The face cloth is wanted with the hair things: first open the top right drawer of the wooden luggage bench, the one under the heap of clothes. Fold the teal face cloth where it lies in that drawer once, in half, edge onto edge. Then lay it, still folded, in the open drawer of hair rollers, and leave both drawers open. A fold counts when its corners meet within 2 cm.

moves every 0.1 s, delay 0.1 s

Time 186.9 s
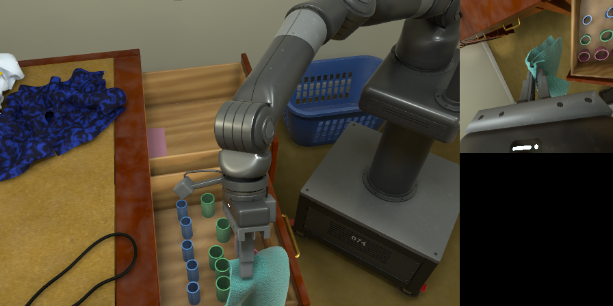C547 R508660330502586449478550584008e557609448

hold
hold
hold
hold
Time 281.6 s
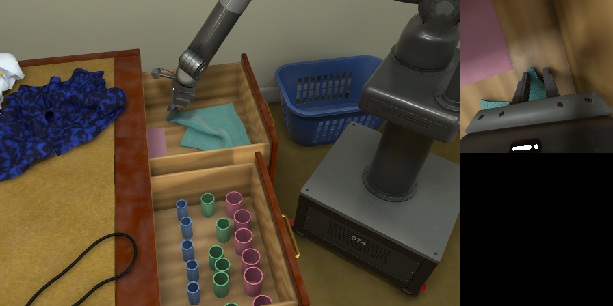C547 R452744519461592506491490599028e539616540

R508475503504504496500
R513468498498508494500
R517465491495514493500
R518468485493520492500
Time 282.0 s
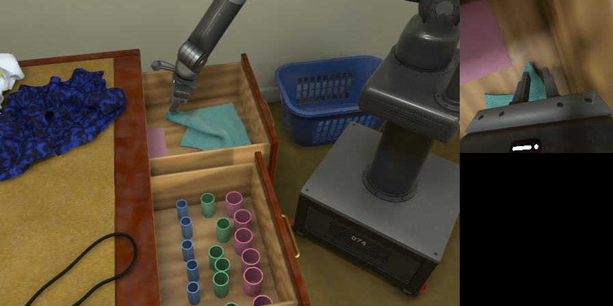C547 R455735520466593512496486599028e541607539

R516476482492529492500
R513483482491536493500
R511489477491539494500e498498490
R510492477491540494503
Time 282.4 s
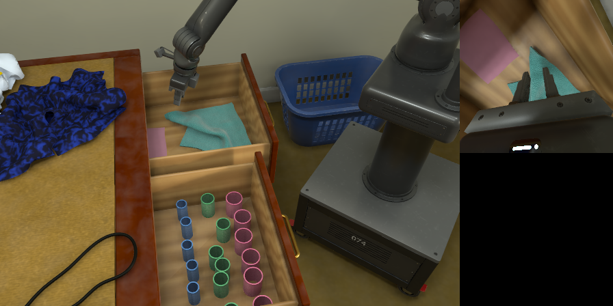C547 R462724513481597512534495594028e543600538

R509497476491539494500
R507499476492539495500
R505504476494539497500
R502508475495539499500
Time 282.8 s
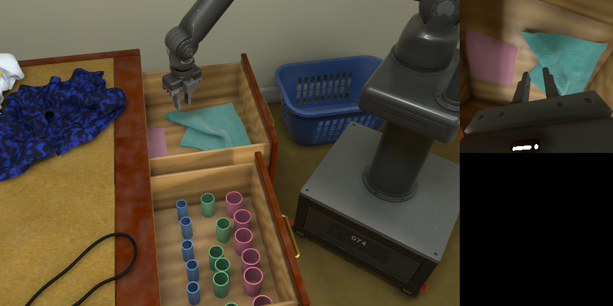C547 R466722503495600507580500559030e541601533

R499513477496540499500
R498515479496539499500
R498514483497531499500
R498510488498522500500
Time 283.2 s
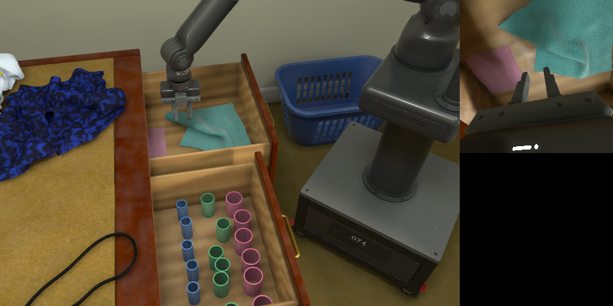C547 R466727493500600502600500505031e538605524

R499505493499512500500
hold
hold
R501509500500501500500
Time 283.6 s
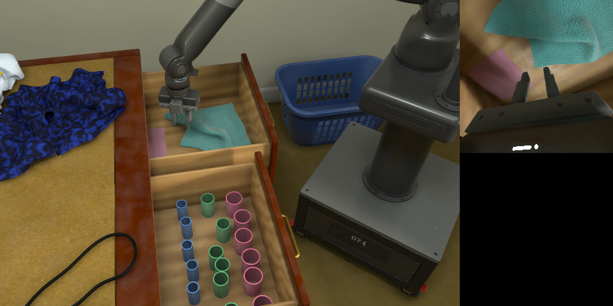C547 R466730490500600500599500484031e537607521

R501519499
R501526498500502500500
R501527497500502501500
R501525497
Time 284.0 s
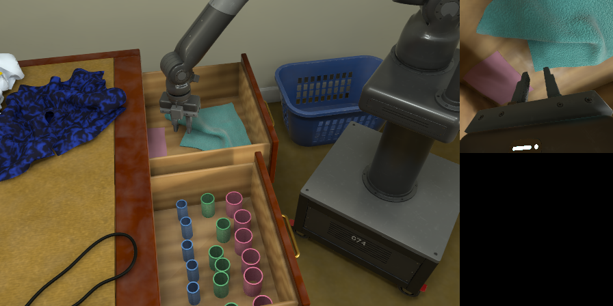C547 R466736490501600500598500482031e536612520

R500520498499501501500
R500511500
R501504500500501500500
hold
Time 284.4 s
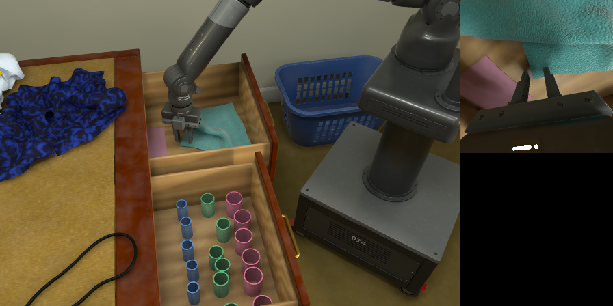C547 R467745489500600500598500480031e535618519

hold
hold
R500500500
R500501500
R500503500
